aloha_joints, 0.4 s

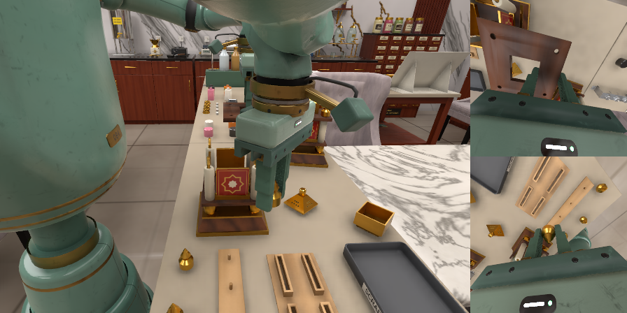R joints 84 40 -97 113 -130 97 85, 396 -151 186, 0 1 -100, -64 -77 0, 25. L joints 74 47 -79 114 114 -113 101, 406 203 215, 0 0 -100, 3 100 0, 39. Torso joints 456. Base. Camera 325 -437 386, 7 89 -44, 100 -7 2
[1.296, 0.828, -1.382, 1.992, 1.995, -1.972, 1.758, 0.35, 1.468, 0.691, -1.695, 1.967, -2.273, 1.689, 1.479, 0.23, 0.456, 0.000, 0.000, 0.000]

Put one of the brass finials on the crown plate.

[1.325, 0.718, -1.442, 2.036, 1.996, -1.968, 1.926, 0.26, 1.518, 0.697, -1.734, 1.975, -2.236, 1.668, 1.216, 0.17, 0.456, 0.000, 0.000, 0.000]
